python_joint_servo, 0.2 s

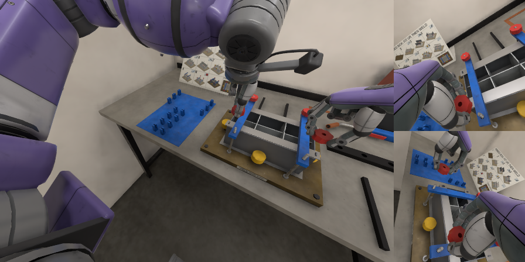R joints 145 52 -103 112 105 -54 1, 494 -94 215, 0 0 -100, 54 84 0, 27, tips 17 26 124, 24 66 126, 7 69 126, -10 43 56. L joints 150 39 -105 123 75 -84 95, 491 100 216, 0 1 -100, -98 -21 0, 27, tips 15 -25 125, 24 -67 125, 6 -68 125, -10 -43 55. Torso joints 377. Base. Camera 171 42 436, 60 36 -71, 52 -85 0
right.servo_j([2.523, 0.902, -1.799, 1.950, 1.834, -0.934, 0.026])
right.gripper.move(0.027)
right.move_thumb(0.017, 0.026, 0.124)
right.move_index(0.024, 0.066, 0.126)
right.move_middle(0.007, 0.069, 0.126)
right.move_ring(-0.010, 0.043, 0.056)
left.servo_j([2.623, 0.685, -1.833, 2.144, 1.303, -1.470, 1.665])
left.gripper.move(0.027)
left.move_thumb(0.015, -0.025, 0.125)
left.move_index(0.024, -0.067, 0.125)
left.move_middle(0.006, -0.068, 0.125)
left.move_ring(-0.010, -0.043, 0.055)
torso.move(0.377)
base.move(0.000, 0.000, 0.000)

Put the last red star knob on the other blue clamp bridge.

right.servo_j([2.523, 0.906, -1.799, 1.951, 1.835, -0.934, 0.023])
right.gripper.move(0.012)
right.move_thumb(0.018, 0.044, 0.119)
right.move_index(0.023, 0.058, 0.123)
right.move_middle(0.006, 0.058, 0.122)
left.servo_j([2.624, 0.682, -1.833, 2.143, 1.304, -1.472, 1.667])
left.gripper.move(0.013)
left.move_thumb(0.016, -0.044, 0.120)
left.move_index(0.022, -0.057, 0.123)
left.move_middle(0.006, -0.059, 0.122)
base.move(0.000, 0.001, 0.000)
